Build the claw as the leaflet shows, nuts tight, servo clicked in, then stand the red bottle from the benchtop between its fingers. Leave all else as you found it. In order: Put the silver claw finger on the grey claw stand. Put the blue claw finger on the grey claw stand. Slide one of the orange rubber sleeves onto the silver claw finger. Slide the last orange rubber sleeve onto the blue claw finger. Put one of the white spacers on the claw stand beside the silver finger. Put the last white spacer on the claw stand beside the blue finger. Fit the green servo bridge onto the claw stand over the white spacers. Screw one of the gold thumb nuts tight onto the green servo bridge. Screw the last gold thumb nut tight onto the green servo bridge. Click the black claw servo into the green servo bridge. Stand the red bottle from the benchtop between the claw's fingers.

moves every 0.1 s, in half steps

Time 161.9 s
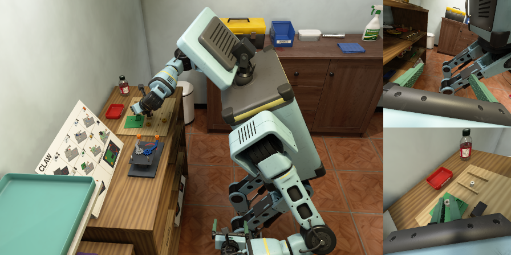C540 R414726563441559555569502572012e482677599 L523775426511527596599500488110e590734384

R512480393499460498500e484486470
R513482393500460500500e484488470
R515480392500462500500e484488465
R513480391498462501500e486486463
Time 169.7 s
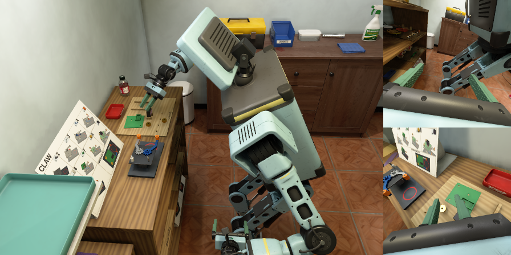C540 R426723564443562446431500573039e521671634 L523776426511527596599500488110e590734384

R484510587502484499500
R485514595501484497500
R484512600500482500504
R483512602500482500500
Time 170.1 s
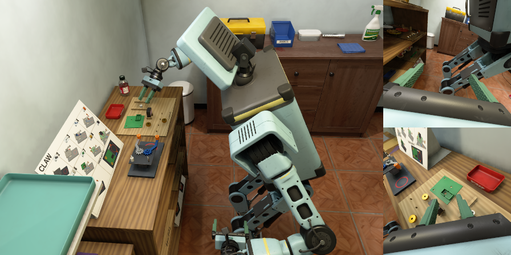C540 R423726585450562440423500564043e524678635 L523775426511527596599500488110e590734384

R483516596502482499500
R487528571502486499500
R492538547502492499500
R495538525
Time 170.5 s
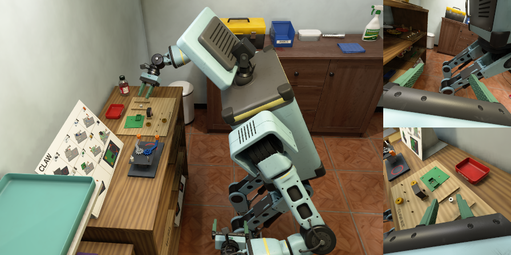C540 R420730600456563435417500556043e519682633 L523775426511527596599500488110e590734384

R499530509
R501516502
R500506500500500500500
hold
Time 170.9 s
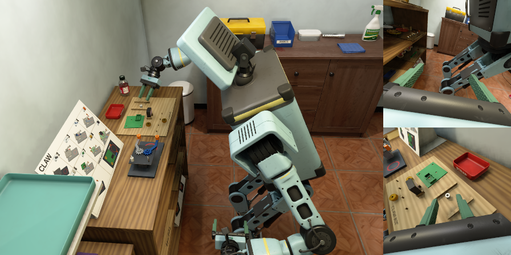C540 R420735602457563435417500556043e519684633 L523775426511527596599500488110e590734384

hold
hold
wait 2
R496504495500500500495
R492508488501500502483
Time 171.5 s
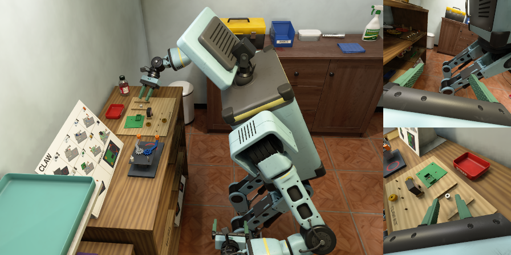C540 R419736602457563435417500556032e518684633 L523775426512527596599500488110e590734384

R486516477e485500492
R482520472499500503500
R484520478498500501497
R492520488
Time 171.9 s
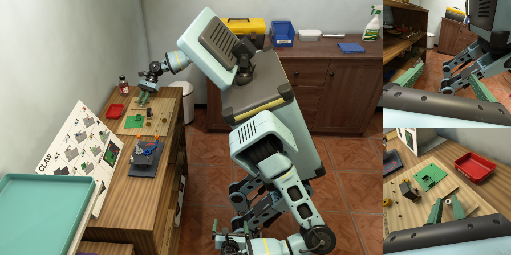C540 R416740597456562435417500555023e515685631 L523776426512527596599499488110e590734384

R496516493
R496514495
R497508497
hold
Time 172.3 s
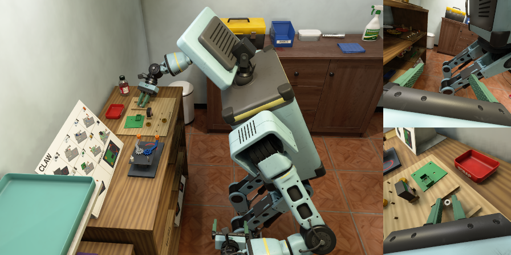C540 R415742596456562435417500555023e513686630 L523775426512527596599500488110e590734384

hold
R500500500501500502477
hold
hold
hold
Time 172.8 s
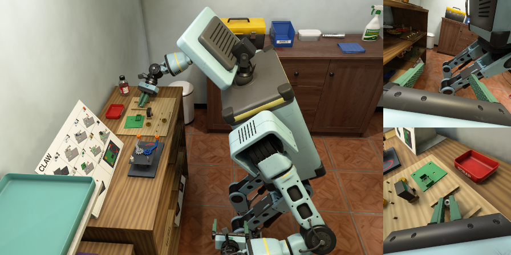C540 R415742596456562435417499556013e513686630 L523775426511527596599500488110e590734384

hold
hold
R500488500
R502472499
R503450491
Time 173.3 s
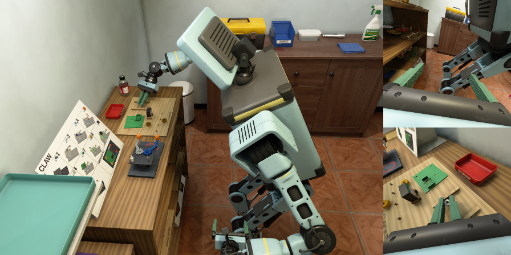C540 R416738595456562435417499556012e514685631 L523775426511527596599500488110e590734384

R503438478500498500500
R511444448500494500500
R518458419499492498500e501474502
R522474400500492500500e500476500
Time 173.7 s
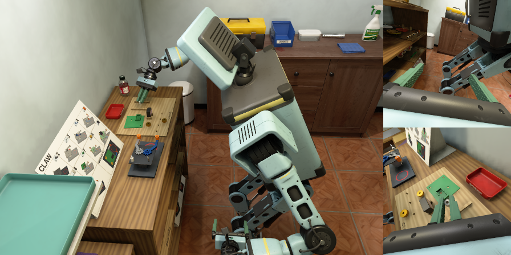C540 R418728585458562434415499553012e516680632 L523775426512527596599500488110e590734384

R525484395500490500500
R524488393498490501500
R524488393498490501500
R524488393500492500500
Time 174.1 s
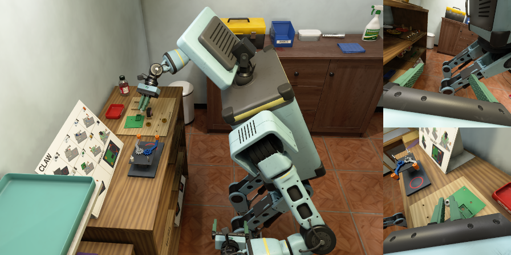C540 R424725559463562431411499546012e513677630 L523775426512527596599499488110e590734384

R524488393500492500500e465474478
R524488393500490500500e462476474
R524488393500490500500e458476469
R524488393500490500500e454472462
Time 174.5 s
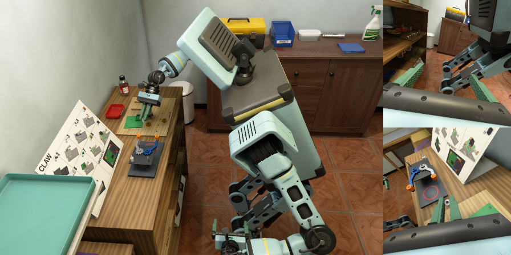C540 R429722535468562429408499540012e505672624 L523775426512527596599500488110e590734384

R524486393500490500500
R527490395500490500500
R525490395500492500500
R525488395500492500500
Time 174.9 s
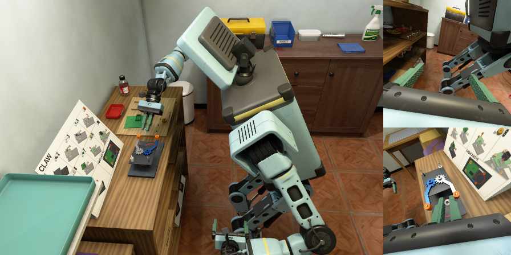C540 R434720512473563427406499533012e494665614 L523775426512527596599499488110e590734384

R524486393500490500500e451460426
R524488393500490500500e456456422
R524490398500492500500
R522488405500492500500
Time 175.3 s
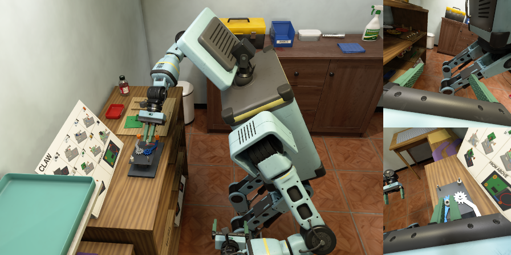C540 R439718492478563425404499527012e484656597 L523775426512527596599500488110e590734384

R519492416500492500500
R511500444
R507510475
R502508493
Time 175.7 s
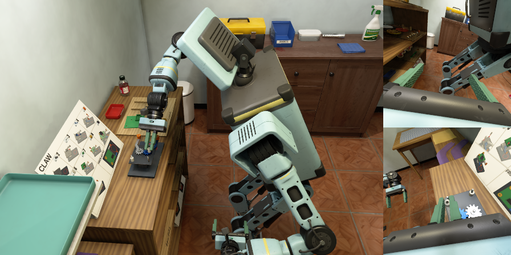C540 R442718479481563425403499524012e480653585 L523775426512527596599500488110e590734384

hold
hold
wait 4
R499502496
R496502489
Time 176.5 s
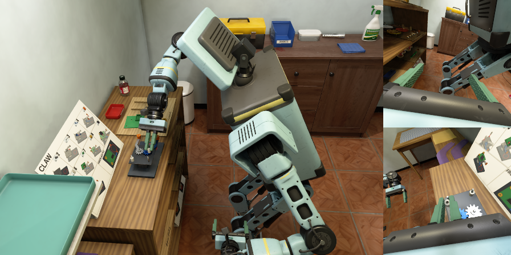C540 R442718478481563425403499524012e480653585 L523775426512527596599500488110e590734384

R496502480
R494502477
R493502479
R496500487
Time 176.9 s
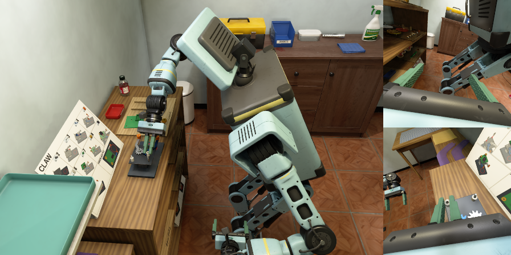C540 R441719474481563425403499524012e478653580 L523775426512527596599500488110e590734384

R498500494
hold
R500504500
R500506500
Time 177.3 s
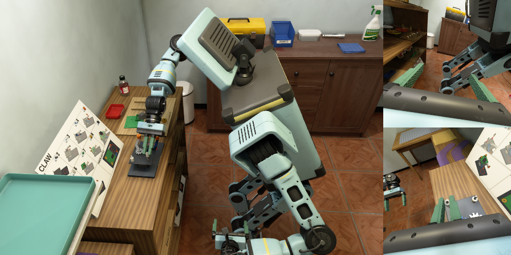C540 R440719473481563425403499524012e478653579 L523775426512527596599500488110e590734384

R500510500
R500512500
R500518500
R500524500
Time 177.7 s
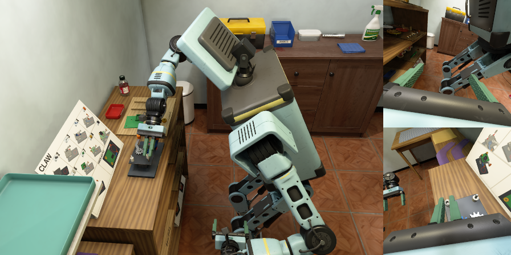C540 R441722473481563425403499524012e477654579 L523775426511527596599500488110e590734384

R500526500
R500524500
R500518500
R500512500
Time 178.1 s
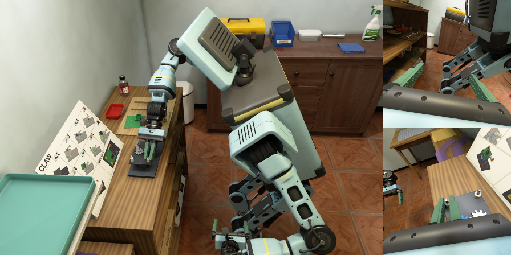C540 R440727473481563424403499524012e476656577 L523775426512527596599500488110e590734384

R500508500
hold
hold
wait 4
R500502500500498500515
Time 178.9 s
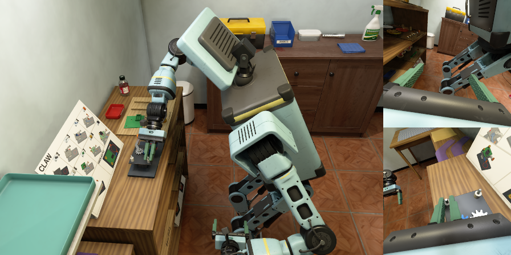C540 R440728473481562424403499524012e476657577 L523775426511527596599500488110e590734384

R500502500500498500511
hold
R500498500
hold
